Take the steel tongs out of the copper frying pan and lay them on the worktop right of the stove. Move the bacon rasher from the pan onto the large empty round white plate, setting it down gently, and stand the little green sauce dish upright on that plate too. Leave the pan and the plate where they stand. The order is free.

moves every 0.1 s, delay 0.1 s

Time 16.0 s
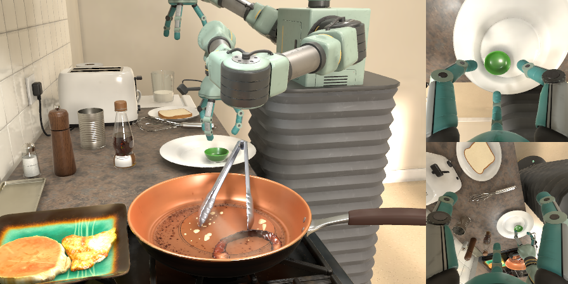C518 R477524599500600499576500435142t500418647i571541647m429541647e495485664 L504579517500600500437500577080t500548647i541476646m459476647e518534450

L496464455505491497500
L498476443507489496500
L500483437507489497500
L500487435507489497500
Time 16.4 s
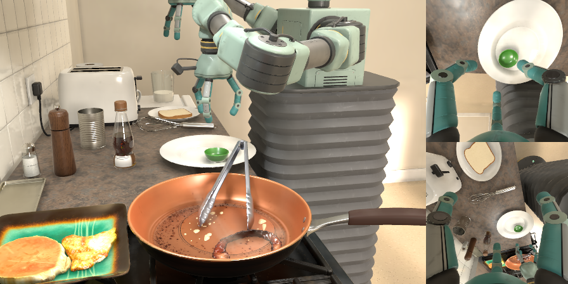C518 R477524599500600499576500435142t500418647i571541647m429541647e495485664 L502565503503600505430498571080t500548647i541476646m459476647e530526440

L497488435507489497500
L497490435507489496500
L499493434506490496500
L504501434506490497500
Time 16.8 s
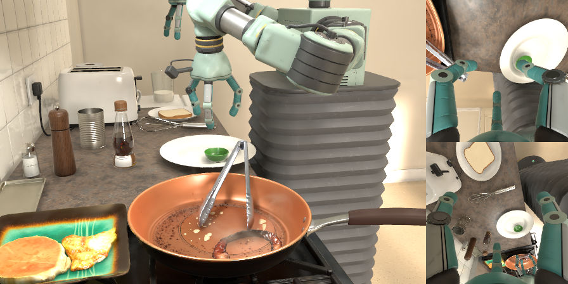C518 R478524599500600499576500435142t500418647i571541647m429541647e495485664 L502561480506599516421495561080t500548647i541476646m459476647e550524428

L507508434506489497500
L508514436506489497500
L507516438506489497500
L507517443506490497500
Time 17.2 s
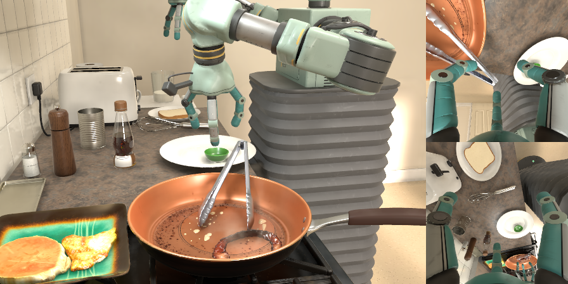C518 R477524599500600499576500435142t500418647i571541647m429541647e495485664 L503563456507597525413494549080t500548647i541476646m459476647e565524424

L507515449506491497500
L507511462504493498500
R501499502 L506506475502495499500
L504502488
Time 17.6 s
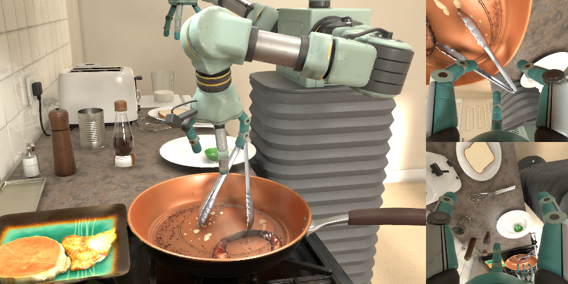C518 R477524598500600500576500435142t500418647i571541647m429541647e495485664 L505569437507594534408493538080t500548647i541476646m459476647e571525423

hold
hold
hold
hold
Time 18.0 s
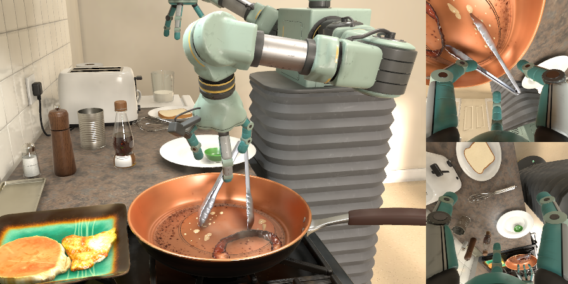C518 R477524599500600500576500435142t500418647i571541647m429541647e495485664 L506570434507594534407494536080t500548647i541476646m459476647e572525423

hold
hold
L500498503
hold
hold
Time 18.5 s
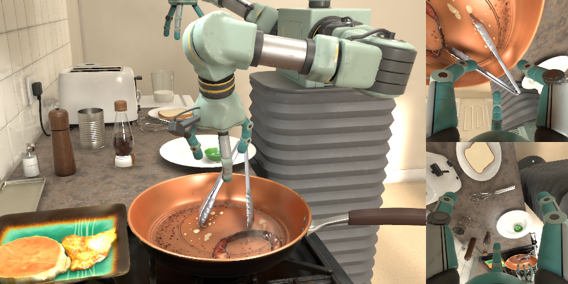C518 R477524599500600500576500435142t500418647i571541647m429541647e495485664 L506569434507594534407494536080t500548647i541476646m459476647e572525423

hold
hold
L500508504t500492500i493504501m507504500
L500517508t500488500i490506501m510506500
L501523510500501500500t500488500i490506501m510506500
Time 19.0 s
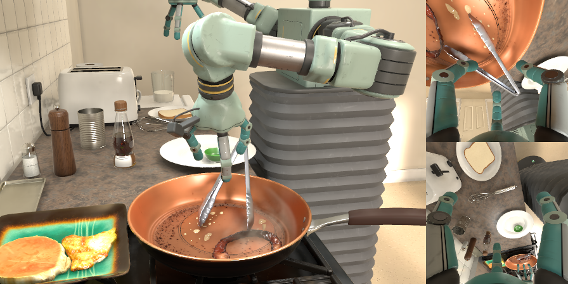C518 R477524599500600500576500435142t500418647i571541647m429541647e495485664 L506571434507594534407494536072t500544647i538478647m462478647e572525423

L502522510t500489500i490506500m510506500
L502521509t500495499i495503499m505503499
L502519509t500497500i497502500m503502500
L502518509t500497499i496502499m503502499
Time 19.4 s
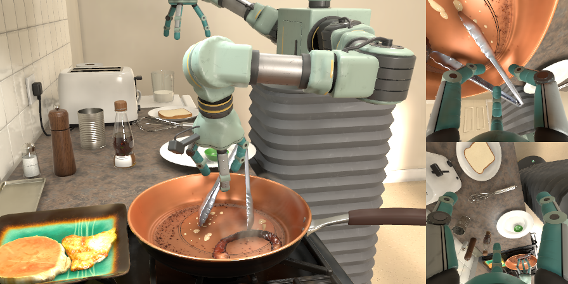C518 R477524599500600500576500435142t500418647i571541647m429541647e495485664 L506580438507594534407494537048t500532647i528484647m472484647e572528423

L503515508t500493498i491505497m508505497
L503510506t500498499i497501499m503501499
L502503503t500501501i502499501m499499501
Lm497498502
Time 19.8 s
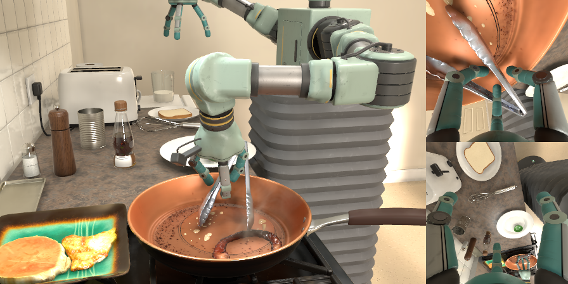C518 R477524599500600500576500435142t500418647i571541647m429541647e495485664 L507585440507594534407494537038t500528645i522487645m477486645e573530423

hold
hold
Lt500496500i496502500m503502500
Lt500495500m504503500
Lt500495500i495503500m504503500
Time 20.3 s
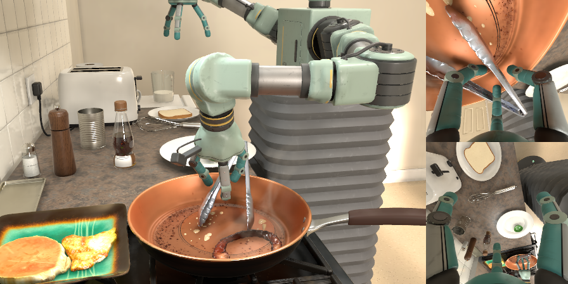C518 R477524599500600500576500435142t500418647i571541647m429541647e495485664 L506585440507594534407494537040t500528647i524486647m476486647e573530423

Lt500495500i495503500m504503500
Lt500495500i495503500m505502500
Lt500495500i495503500m505502500
Lt500495500i495503500m505503500
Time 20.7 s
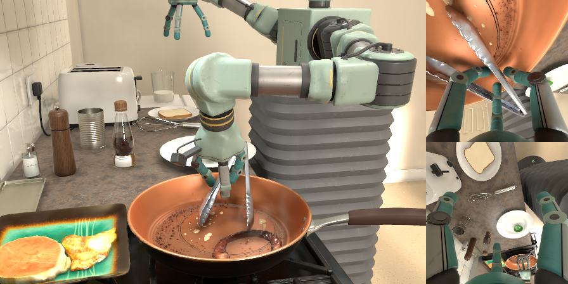C518 R477524599500600500576500435142t500418647i571541647m429541647e495485664 L506585440507594534407494537027t500521647i518489647m481489647e573530423

Lt500495500i495503500m504503500
Lt500499500i495503500m505503500
Li495503500m505503500
Li495503500m505503500
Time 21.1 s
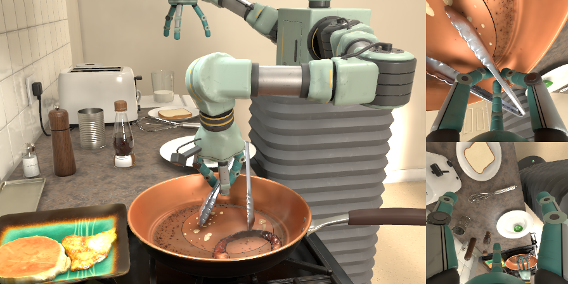C518 R477524599500600500576500435142t500418647i571541647m429541647e495485664 L506585440507594534407494537016t500518647i513493647m486492647e573530423

Li495503500m505503500
Li495503500m505503500
Li494503500m505503500
Li495503499m505503499
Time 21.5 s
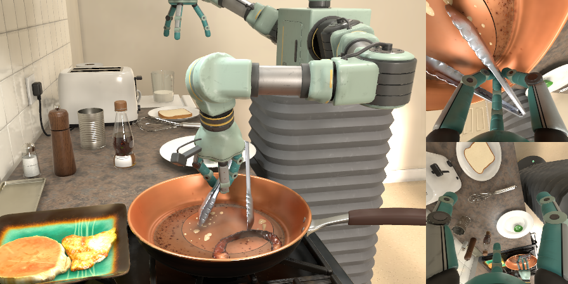C518 R477524599500600500576500435142t500418647i571541647m429541647e495485664 L506585440507594534407494537008t500518647i507496648m492495647e573530423

Lt500489495i487508491m513507491
Lt500479489i476514479m524513480
Lt500473483i469518469m531517470
Lt500474484m530516472
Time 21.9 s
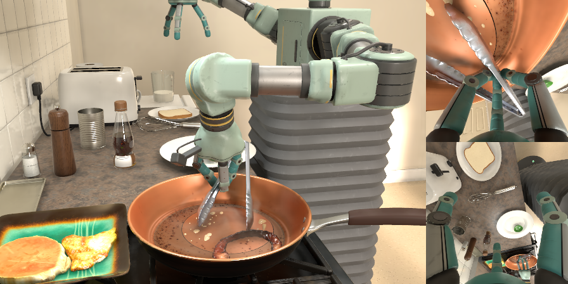C518 R477524599500600500576500435142t500418647i571541647m429541647e495485664 L506585440507594534407494537002t500516646i505498646m495498646e573530423

Li470517471m530516473
hold
Lt500475485
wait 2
L501482502
L500464504
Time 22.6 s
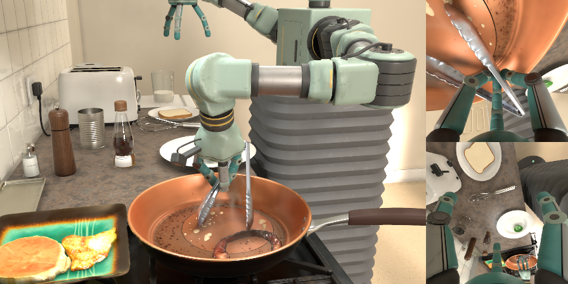C518 R477524599500600500576500435142t500418647i571541647m429541647e495485664 L506585440507594534407494537001t500515645i505498646m495497645e573530423

L498446509
L496441514
L495447518
L495459517
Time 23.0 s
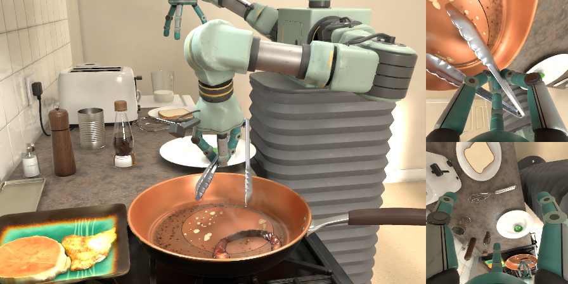C518 R477524598500600500576500435142t500418647i571541647m429541647e495485664 L506570442507594534407493537001t500515645i505498646m495497645e572526423

L497476512
hold
hold
hold
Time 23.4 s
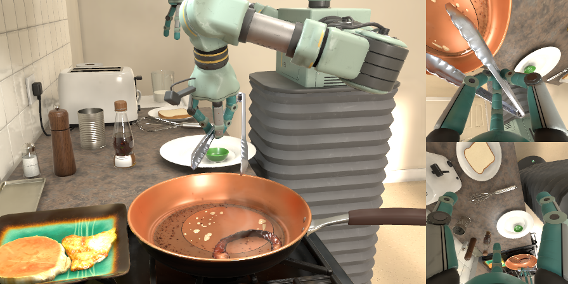C518 R477524599500600500576500435142t500418647i571541647m429541647e495485664 L504560446507594534407493537001t500515645i505498646m495497645e568523423

hold
hold
hold
L496498507498505501500
L491498512497510502500
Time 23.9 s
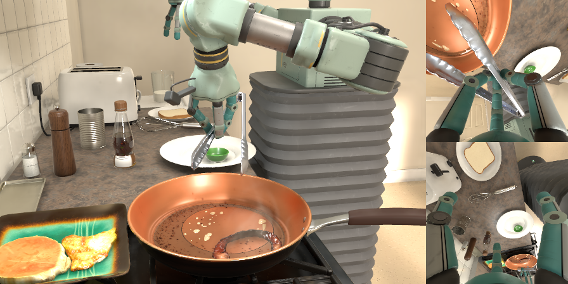C518 R477524599500600500576500435142t500418647i571541647m429541647e495485664 L504560446507594534407493537001t500515645i505498646m495497645e568523423

L486498518496516504500
L484499520495518505500
L483499521494520505500
L483498522494521505500
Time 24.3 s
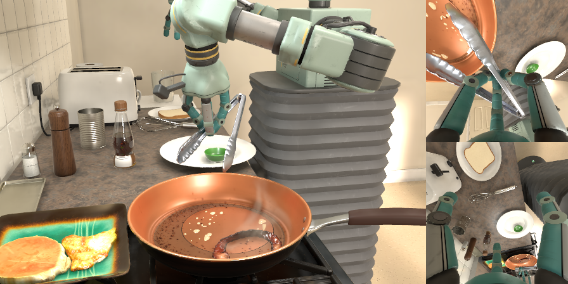C518 R477524599500600500576500435142t500418647i571541647m429541647e495485664 L500560451509595529415492552001t500515645i505498646m495497645e562522424

L483497522495521505500
L483498523495521506500
L483499522495521506500
L482500522494521506500
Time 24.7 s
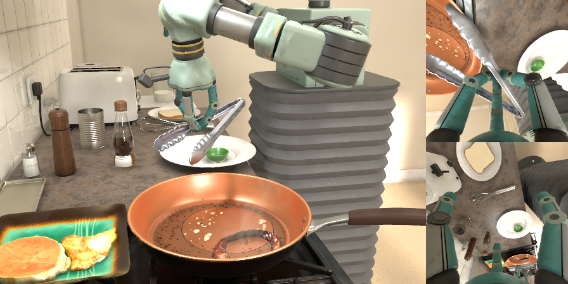C518 R477524599500600500576500435142t500418647i571541647m429541647e495485664 L493560458509598520432491573001t500515645i505498646m495497645e553521427

L483502521495520505500
L483505520495520506500
L484509519495521506500
L485512517494521506500
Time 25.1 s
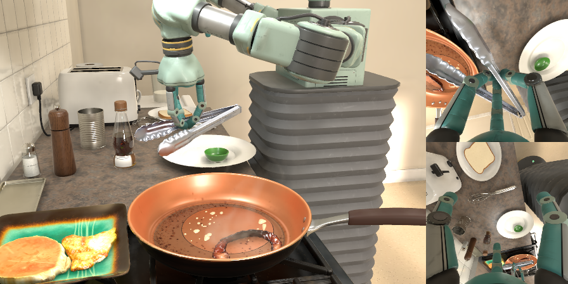C518 R477524599500600500576500435142t500418647i571541647m429541647e495485664 L486561465506599512453493588001t500515645i505498646m495497645e545520430

L485513516494521505500
L486514515494520505500
L487516514495520505500
L490519513495519505500
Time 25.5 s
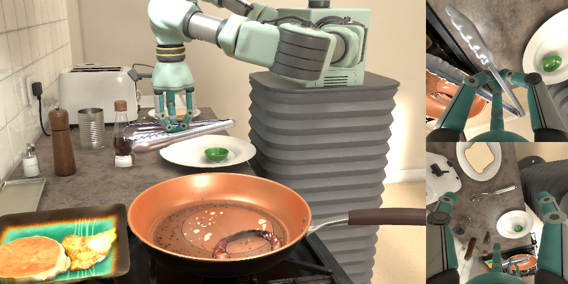C518 R477524599500600500576500435142t500418647i571541647m429541647e495485664 L480566470502600503478497598001t500515645i505498646m495497645e539521433

L491529510497513504500
L491539509
L493548508
L495549506
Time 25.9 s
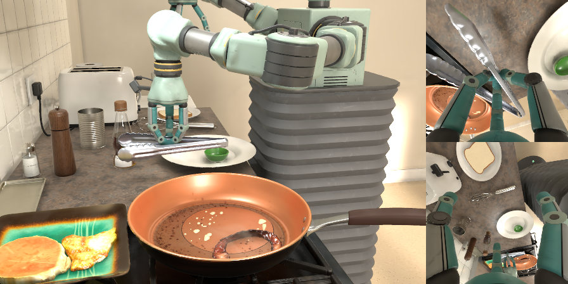C518 R477524599500600499576500435142t500418647i571541647m429541647e495485664 L476576474497600499496501600001t500515645i505498646m495497645e536525435

L498543504
L499533502
L501521502
L502514502
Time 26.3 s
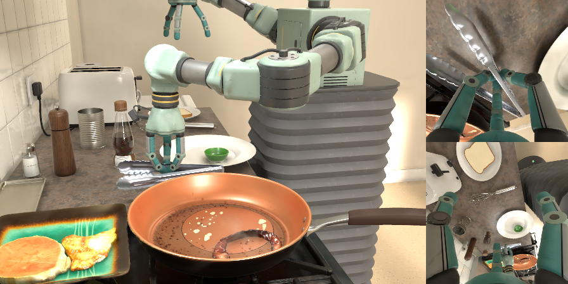C518 R477524599500600500576500435142t500418647i571541647m429541647e495485664 L474593476497600499496501600001t500515645i505498646m495497645e535534437

L501510502
L501509501
hold
L501502500
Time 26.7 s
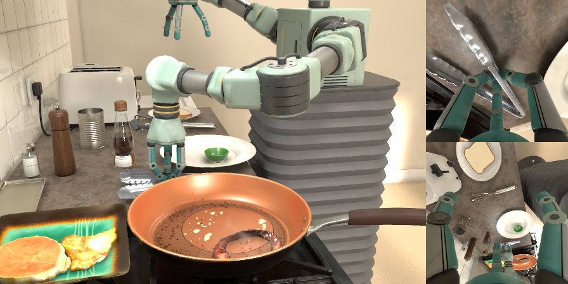C518 R477524599500600499576500435142t500418647i571541647m429541647e495485664 L474598476497600499496500600001t500515645i505498646m495497645e535537437

hold
hold
hold
hold
hold
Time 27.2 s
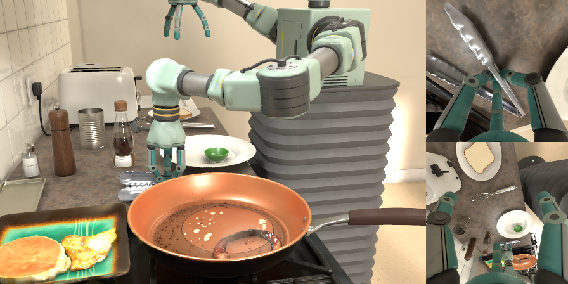C518 R477524599500600499576500435142t500418647i571541647m429541647e495485664 L474599476497600499496501600001t500515645i505498646m495497645e535538437

L501498500
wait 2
Lt500487494i483510488m517509489
L502498500t500501500i499500500m501500500
Lt500501500i501499500m499499500
Lt500502499i502499499m498499499
Lt500502499i502499499m497499499
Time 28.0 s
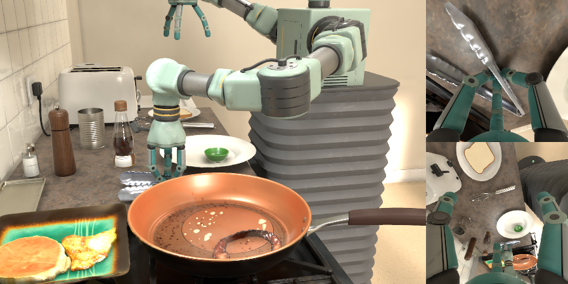C518 R477524599500600499576500435142t500418647i571541647m429541647e495485664 L474599476497600499496501600006t500518646i506496647m493496647e535537437

Lt500508500i509495500m490495500
Lt500517501i517490501m484491501
Lt500512501i516491500m485491501
Lt500504500
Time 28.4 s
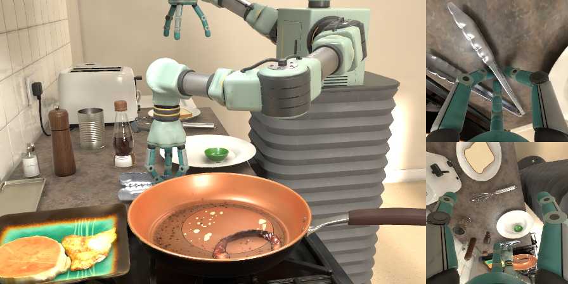C518 R477524599500600499576500435142t500418647i571541647m429541647e495485664 L474599476497600499496501600025t500527646i514492647m485492646e535537437

Lt500497500i505497500
hold
hold
L501490500
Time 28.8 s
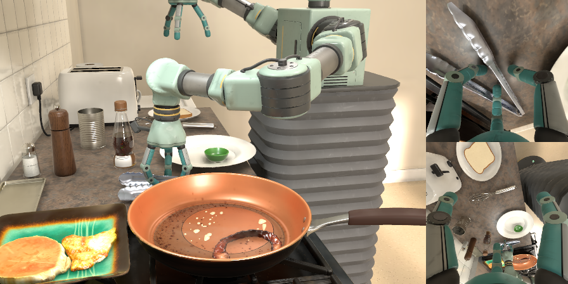C518 R477524599500600499576500435142t500418647i571541647m429541647e495485664 L474599476497600499496501600042t500530646i525486646m475486647e535537437

L501476500e498492500
L501460500
L501451500
L503449496
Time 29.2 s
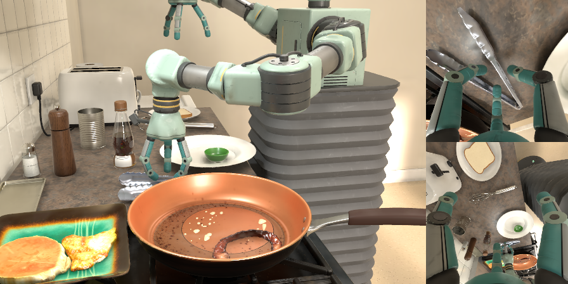C518 R477524599500600500576500435142t500418647i571541647m429541647e495485664 L474592475497600499496501600042t500529646i525486647m475486647e535535436

L507452488500499500500
L515462474500496499500
L525474459500493499500
L532484449500492499500
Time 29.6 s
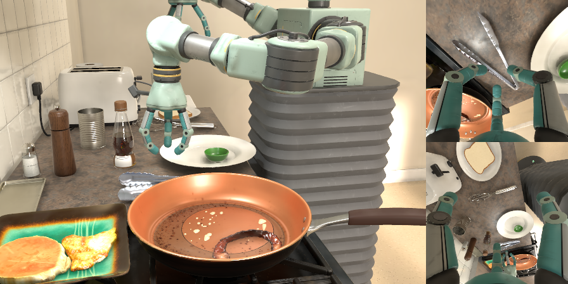C518 R477524599500600499576500435142t500418647i571541647m429541647e495485664 L476575471497600499494501600042t500529646i525486647m475486647e538525434

L534489446500491499500
L534491446500491499500
L535493446500491498500
L536494445500491498500
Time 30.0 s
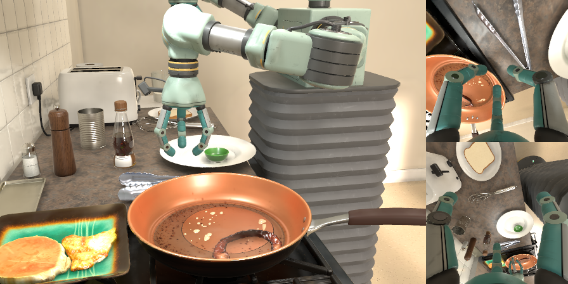C518 R478524599500600500576500435142t500418647i571541647m429541647e495485664 L488571453498600499484500599042t500529646i525486647m475486647e554522427

L536495443500491499500
L534497445500492499500
L531499449500493499500
L527503456500494499500
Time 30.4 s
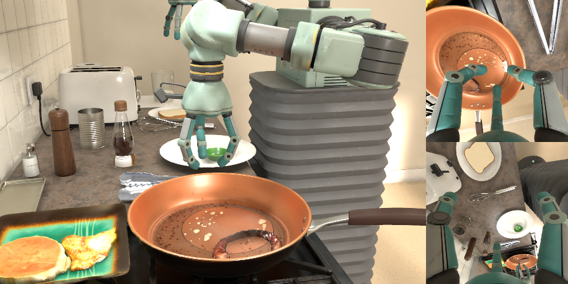C518 R477524599500600499576500435142t500418647i571541647m429541647e495485664 L500570432499600500473500596042t500529646i525486647m475486647e570521423

L523507461
L520509464
L518510466
L516510471
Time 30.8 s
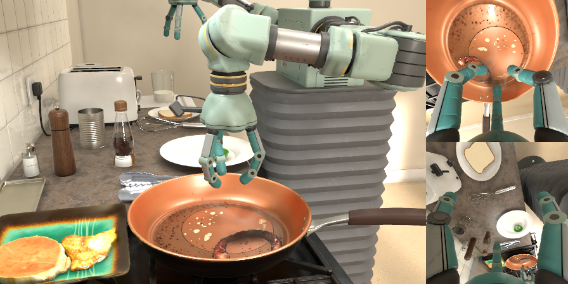C518 R477524599500600500576500435142t500418647i571541647m429541647e495485664 L509572417500600500468500595042t500529646i525486647m475486647e579522422

L513509479
L509507488
L505503495
hold
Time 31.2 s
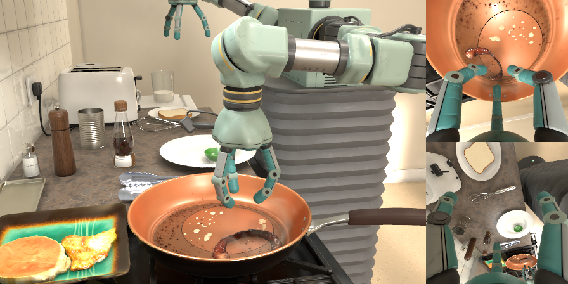C518 R477524598500600500576500435142t500418647i571541647m429541647e495485664 L514576408500600500468500595042t500529646i525486647m475486647e583523422

hold
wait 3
L501497502
hold
hold
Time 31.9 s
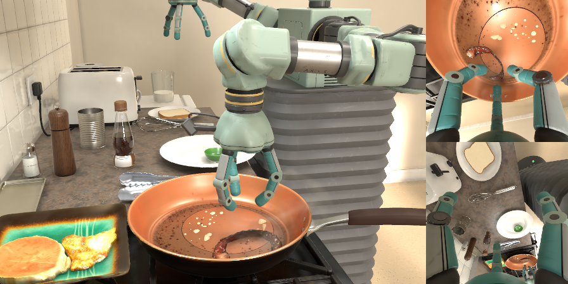C518 R477524599500600500576500435142t500418647i571541647m429541647e495485664 L514576407500600500468500595042t500529646i525486647m475486647e583523422

hold
L500508501500498500500
L499518500500496500500
L499526499500495500500
L499526498500495500500
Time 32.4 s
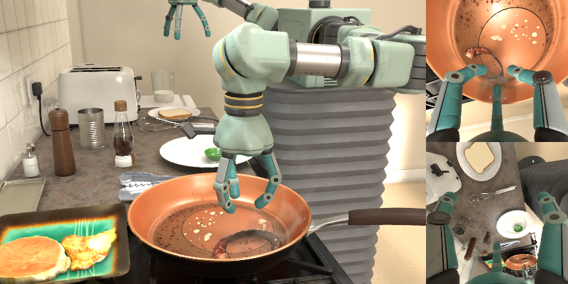C518 R477524599500600500576500435142t500418647i571541647m429541647e495485664 L514579407500600500466500594042t500529646i525486647m475486647e583524422

L500525499
L501524500500498500500
L502521501
L502517502
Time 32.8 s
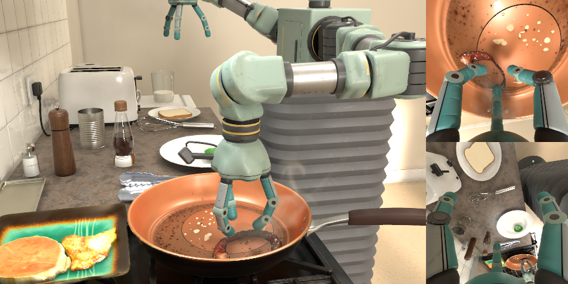C518 R477524598500600500576500435142t500418647i571541647m429541647e495485664 L513589406501600500462500592042t500529646i525486647m475486647e582526422

L502510502
hold
hold
hold
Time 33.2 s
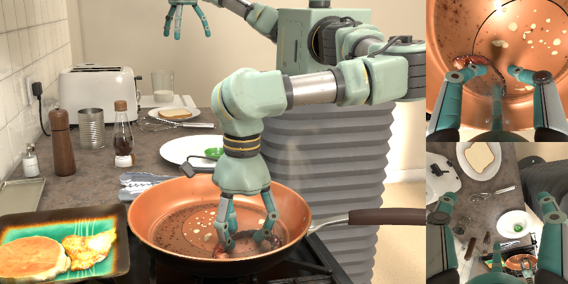C518 R477524599500600500576500435142t500418647i571541647m429541647e495485664 L514594407501600500462500592042t500529646i525486647m475486647e582526422

Lt500496500i496502500m504502500
hold
Lt500496500i496502500m504502500
Lt500496500i496502500m504503500
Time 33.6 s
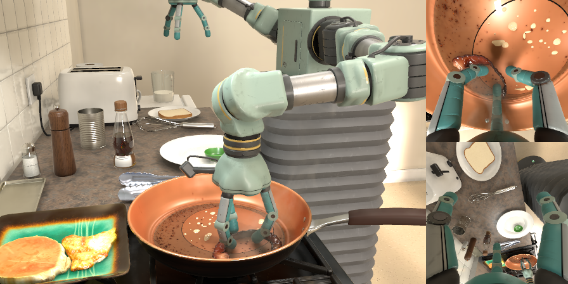C518 R477524599500600500576500435142t500418647i571541647m429541647e495485664 L514594407501600500462500592035t500526646i522487647m478487647e582526422

Lt500496500i496502500m504503500
Lt500496500i496502500m504503500
Lt500496500i496503500m505502500
Lt500496500i496503500m505502500
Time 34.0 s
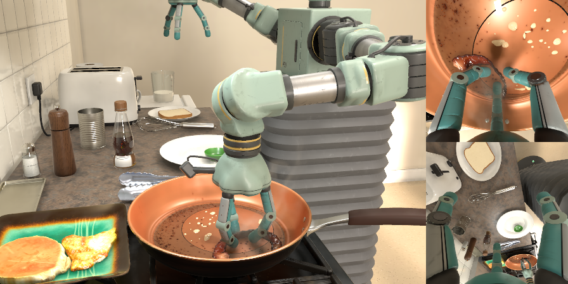C518 R477524599500600500576500435142t500418647i571541647m429541647e495485664 L514594407501600500462500592025t500521646i518490647m482490647e582526422

Lt500496500i496503500m505502500
Lt500496500i496502500m505503500
Lt500496500i495502500m505503500
Lt500496500i495502500m505503500
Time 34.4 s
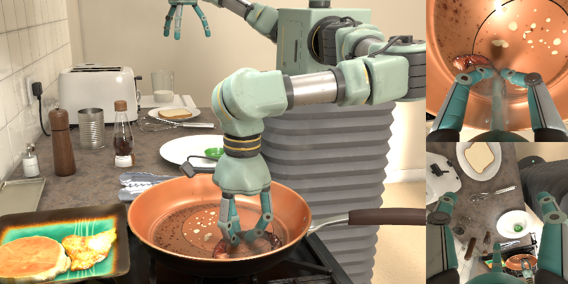C518 R477524599500600500576500435142t500418647i571541647m429541647e495485664 L514594407501600500462500592014t500516646i513493647m488493647e582526422

Lt500496500i495503500m505503500
Lt500496500i495503500m505503500
Lt500501500i495503500m505503500
Lt500499499m502502499
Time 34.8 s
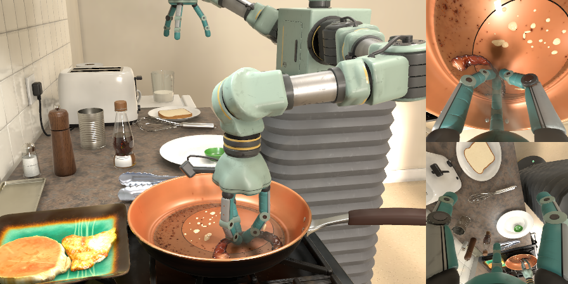C518 R477524599500600500576500435142t500418647i571541647m429541647e495485664 L514594407501600500462500592005t500513647i508495647m493495648e582526422

Lt500495497i495503496m505504496
Lt500491496i492505493m509505493
Lt500489495i489507492m512507492
hold
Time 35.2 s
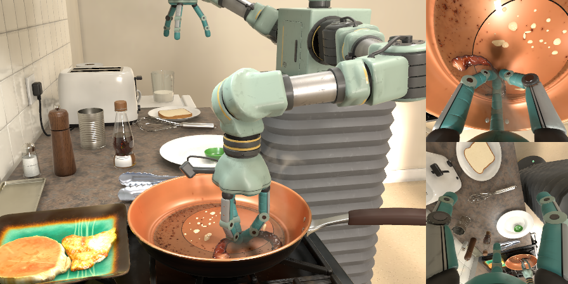C518 R477524598500600500576500435142t500418647i571541647m429541647e495485664 L514594407501600500462500592002t500513646i507496646m495496646e582526422

L501492502i490506494
L501481502
L501466505
L501454509
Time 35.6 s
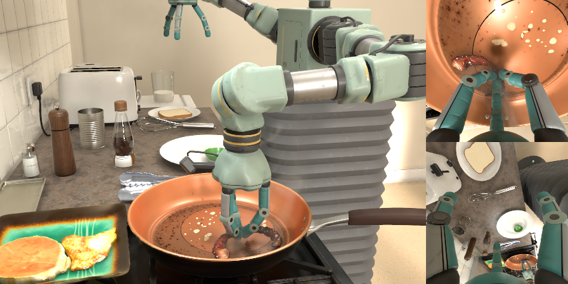C518 R477524599500600500576500435142t500418647i571541647m429541647e495485664 L514591407501600500461500592001t500512646i506496646m495496646e582526422

L500452513
L499459513
L499473511
L499486506
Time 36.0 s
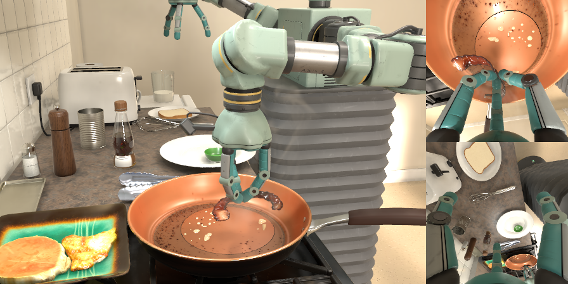C518 R477524599500600500576500435142t500418647i571541647m429541647e495485664 L513575410500600500462500592001t500512646i506496646m495496646e583524422

hold
L501498501
hold
hold
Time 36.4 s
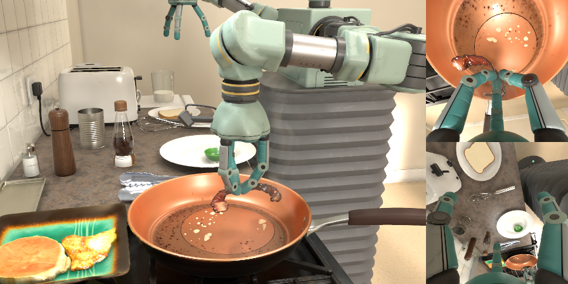C518 R477524598500600500576500435142t500418647i571541647m429541647e495485664 L513573411501600500462500592001t500512646i506496646m495496646e582523422

L499497516500499500500
L496496532500497500500
L493495550500495500500
L491494558500494500500
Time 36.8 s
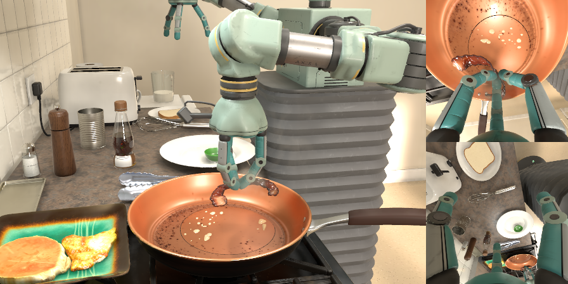C518 R477524598500600500576500435142t500418647i571541647m429541647e495485664 L512573418501600500460500591001t500512646i506496646m495496646e582523422

L489494563500494500500
L487495566500494500500
L488496567500494500500
L490497568500494500500e464500506
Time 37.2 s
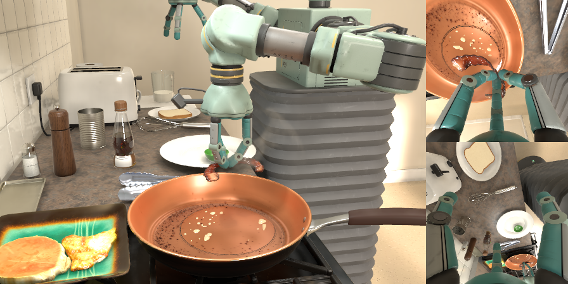C518 R477524599500600500576500435142t500418647i571541647m429541647e495485664 L508572440501600500453501588001t500512646i506496646m495496646e576523422

L491499567501494500500e461500507
L490501566501494500500
L489503566501494500500
L488503567500494500500
